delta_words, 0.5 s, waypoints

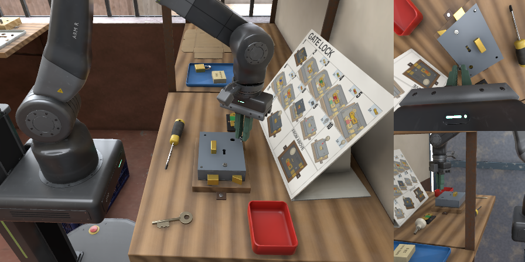R 108 437 569, 0 100 0, -82 0 57, 9. Camera 537, -1 60 80, 100 1 0

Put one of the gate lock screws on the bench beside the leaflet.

R right 38 down 24 near 28 cw 58 close 9
